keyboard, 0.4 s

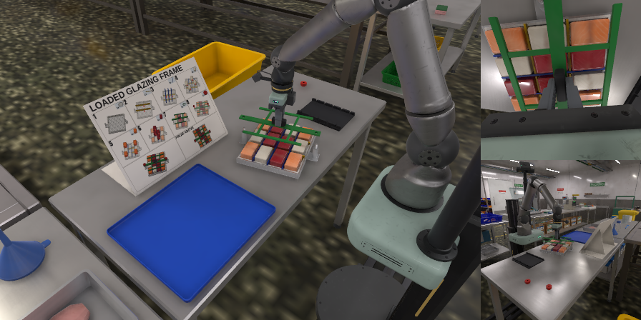R 125 641 950, 1 100 0, 39 -1 92, 16. Base. Camera 749, -1 65 76, 100 1 0

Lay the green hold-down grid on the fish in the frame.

> d2 f16 s18 x6
